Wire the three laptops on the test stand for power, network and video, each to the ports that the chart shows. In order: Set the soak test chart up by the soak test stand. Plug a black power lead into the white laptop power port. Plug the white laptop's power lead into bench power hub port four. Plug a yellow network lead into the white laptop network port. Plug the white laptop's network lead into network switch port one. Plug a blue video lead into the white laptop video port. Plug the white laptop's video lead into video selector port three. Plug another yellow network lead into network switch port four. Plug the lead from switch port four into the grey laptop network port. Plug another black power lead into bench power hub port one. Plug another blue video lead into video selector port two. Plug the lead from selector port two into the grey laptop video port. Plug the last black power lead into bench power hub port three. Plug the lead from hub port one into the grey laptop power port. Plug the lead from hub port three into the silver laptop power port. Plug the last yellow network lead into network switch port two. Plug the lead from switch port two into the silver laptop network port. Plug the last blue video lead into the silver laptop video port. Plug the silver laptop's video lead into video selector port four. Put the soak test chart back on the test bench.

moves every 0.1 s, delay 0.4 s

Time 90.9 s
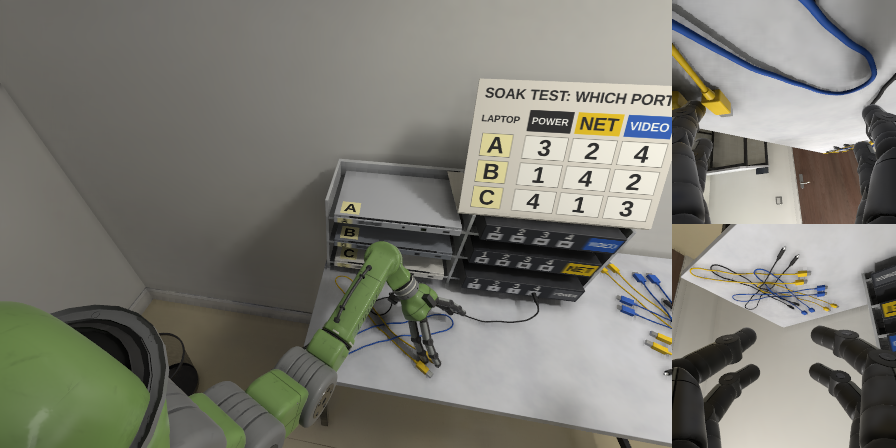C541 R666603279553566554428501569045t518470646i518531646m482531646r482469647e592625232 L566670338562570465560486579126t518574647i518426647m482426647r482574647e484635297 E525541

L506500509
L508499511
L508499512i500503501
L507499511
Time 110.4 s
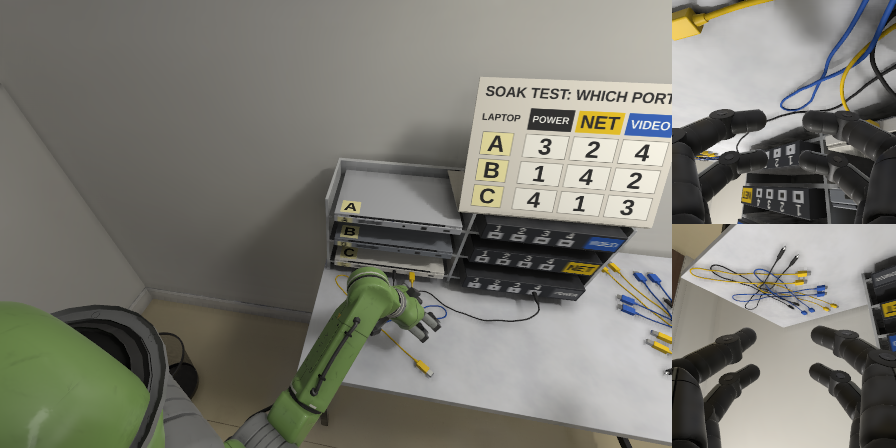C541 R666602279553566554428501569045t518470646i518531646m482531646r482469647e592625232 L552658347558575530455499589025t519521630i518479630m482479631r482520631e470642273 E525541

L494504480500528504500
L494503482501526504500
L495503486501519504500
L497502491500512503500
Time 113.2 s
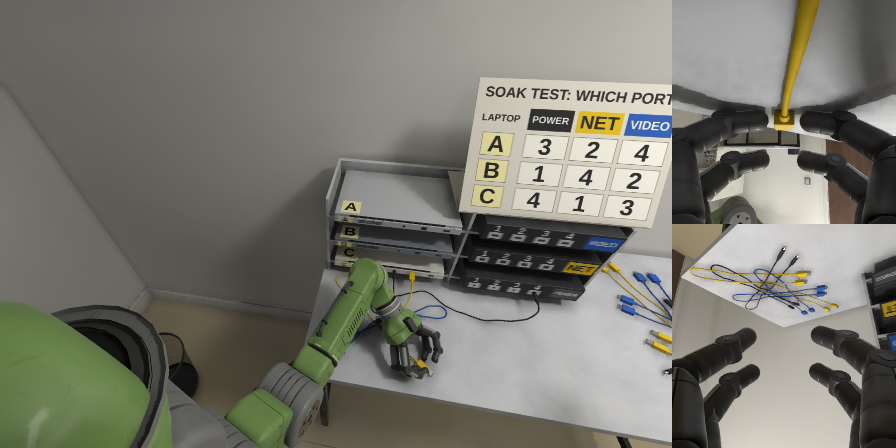C541 R666602279553566554428501569045t518470646i518531646m482531646r482469647e592625233 L553674321555561443573499569022t519519630i518481630m482481630r482519630e478637292 E525541

Lt500498501i500504501m500505500r500495500
Lt500502501i500500501m500505500r500495500
Lm500505500r500495500
L499504497m500505500r500495500
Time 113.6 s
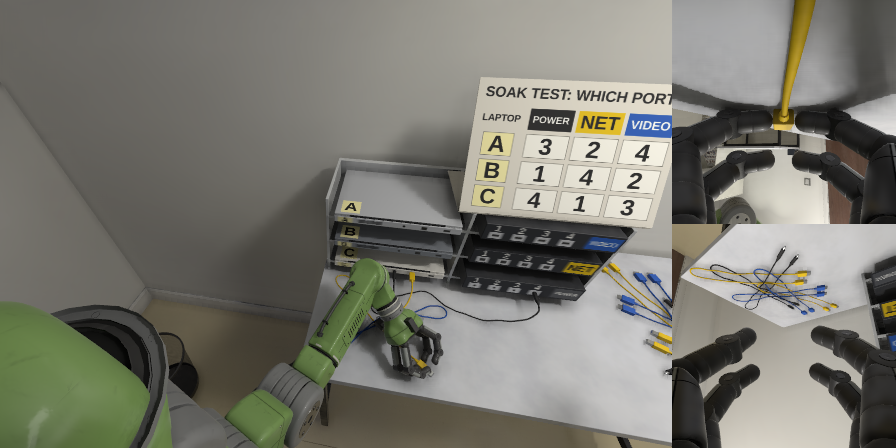C541 R666602279553566554428501569045t518470646i518531646m482531646r482469647e593625232 L554674320555561443572499569015t519515630i518484630m482486630r482514630e478637291 E525541

Lt500498500i500503499m500503498r500497498
Lt500493497i500510495m500509493r500491493
Lt500489494i500517491m500515488r500485488
Lt500488494i500518490m500517488r500483488
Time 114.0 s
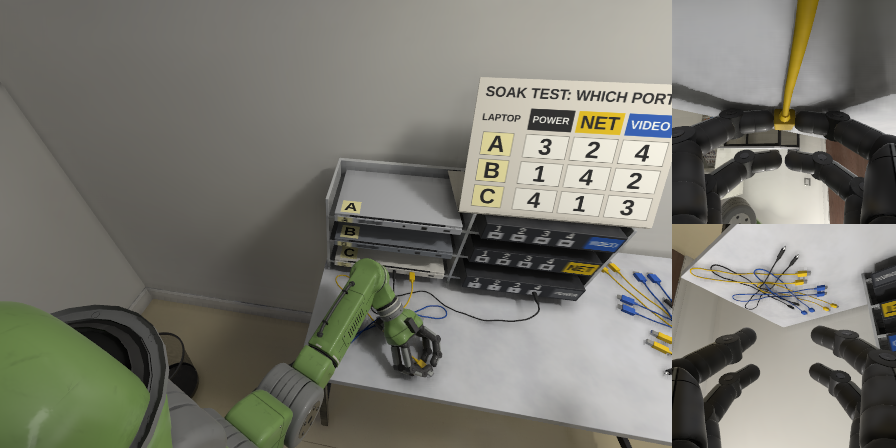C541 R666602279553566554428501569045t518470646i518531646m482531646r482469647e593625232 L554674320555561443572499569013t519514630i518485630m482492631r482508631e478637291 E525541

L498502498t500488494i500519490
L498500498m500518488
L498497499
L498492499
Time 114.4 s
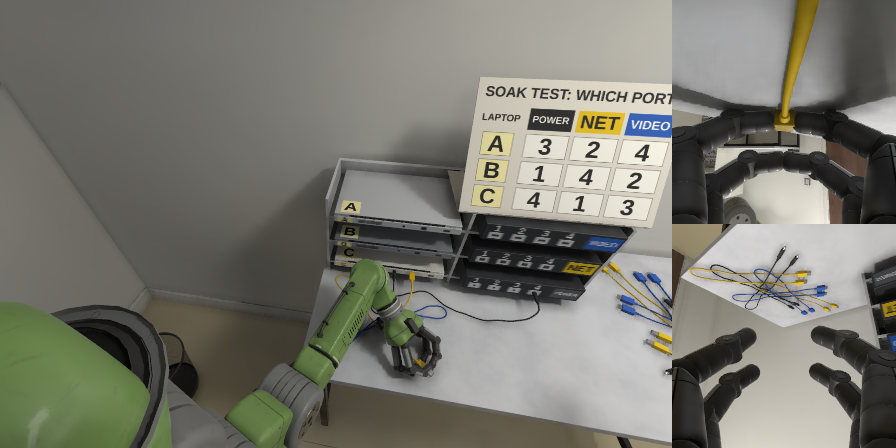C541 R666602279553566554428501569045t518470646i518531646m482531646r482469647e592625232 L554675320555561443573499569010t519513628i518487629m482494629r482506629e478637291 E525541

L499487499t500489494i500517490m500515490r500484490
L499486499t500494497i500512494m500510494r500490494
L499486499t500495498i500509496m500507496r500492496
L498491500
L499496500i500509495
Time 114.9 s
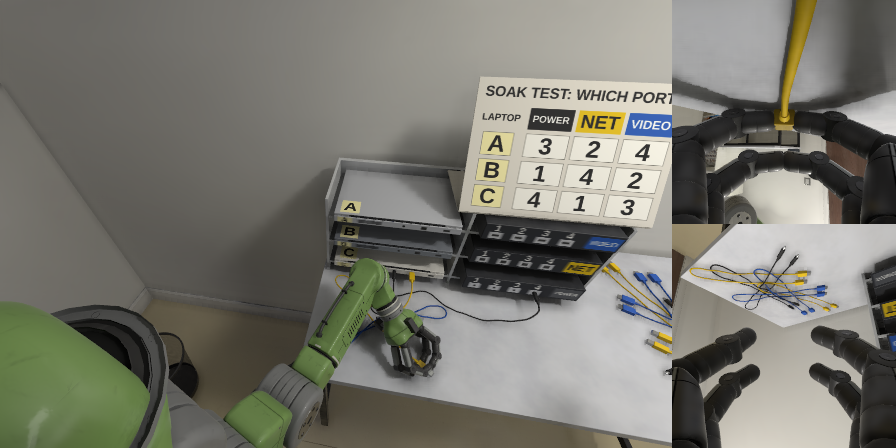C541 R665602279553566554428501569045t518470646i518531646m482531646r482469647e592624232 L553673320555561443573500569009t519512629i518487630m482494629r482506629e478637290 E525541

hold
hold
hold
L502497501500496500500
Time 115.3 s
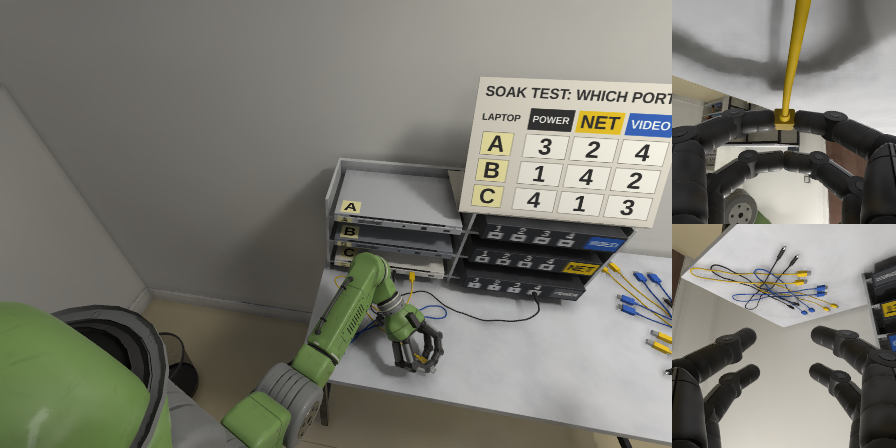C541 R665602279553566554428501569045t518470646i518531646m482531646r482469647e592625232 L553668320555561443572500569010t519513630i518487630m482494630r482506630e478636291 E525541

L506494503500490500500
L511491506500483500500
L515489508500477500500
L517487510501473500500t500494497i500510495m500509495r500491495
